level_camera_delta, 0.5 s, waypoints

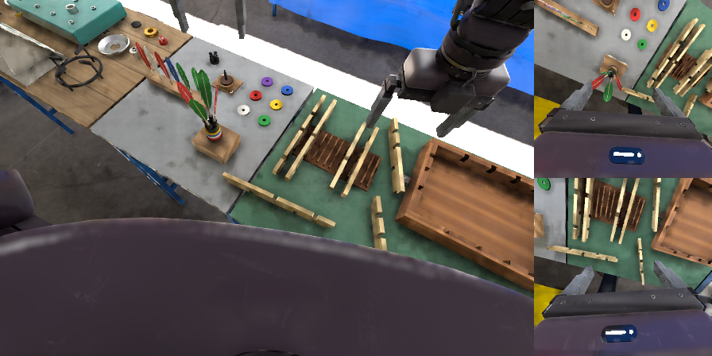R 242 317 251, 0 100 0, 99 0 -17, 110. L -110 289 472, 0 100 0, 99 0 -17, 110. Base. Camera 654, 0 91 42, 100 0 0

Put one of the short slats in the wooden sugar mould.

R648523472513534490500 L501500500500500500500 B500500500
